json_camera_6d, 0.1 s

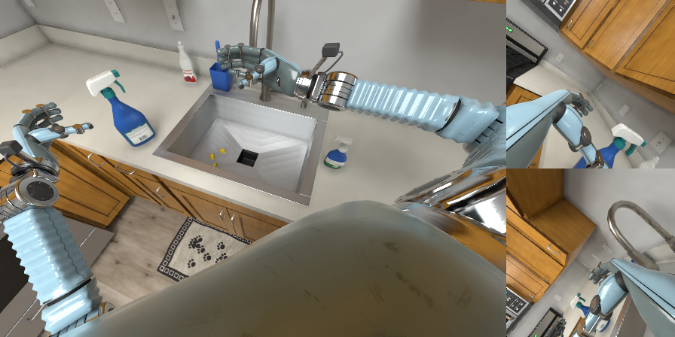R -49 -236 418, -91 35 -22, -41 -77 48, 108, tips 16 22 126, 25 155 128, 7 155 128, -11 156 123, -28 154 104. L -493 -135 475, 44 -63 64, 89 41 -20, 108, tips 16 -23 126, 25 -155 127, 7 -155 127, -11 -156 122, -28 -156 103. Camera 1482, 0 -53 -85
{"right": {"position": [-0.049, -0.236, 0.418], "rotation": [-0.002, -0.531, -0.847, -0.414, -0.770, 0.484], "gripper": 0.108, "thumb": [0.016, 0.022, 0.126], "index": [0.025, 0.155, 0.128], "middle": [0.007, 0.155, 0.128], "ring": [-0.011, 0.156, 0.123], "little": [-0.028, 0.154, 0.104]}, "left": {"position": [-0.493, -0.135, 0.475], "rotation": [0.139, -0.654, -0.744, 0.888, 0.415, -0.199], "gripper": 0.108, "thumb": [0.016, -0.023, 0.126], "index": [0.025, -0.155, 0.127], "middle": [0.007, -0.155, 0.127], "ring": [-0.011, -0.156, 0.122], "little": [-0.028, -0.156, 0.103]}}

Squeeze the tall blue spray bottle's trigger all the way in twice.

{"right": {"position": [-0.049, -0.236, 0.418], "rotation": [-0.003, -0.533, -0.846, -0.414, -0.769, 0.486], "gripper": 0.108, "thumb": [0.016, 0.022, 0.126], "index": [0.025, 0.156, 0.127], "middle": [0.007, 0.155, 0.127], "ring": [-0.011, 0.156, 0.123], "little": [-0.028, 0.156, 0.103]}, "left": {"position": [-0.492, -0.139, 0.478], "rotation": [0.139, -0.654, -0.744, 0.888, 0.415, -0.199], "gripper": 0.104, "thumb": [0.016, -0.030, 0.127], "index": [0.025, -0.146, 0.127], "middle": [0.007, -0.146, 0.127], "ring": [-0.011, -0.147, 0.122], "little": [-0.028, -0.150, 0.106]}}
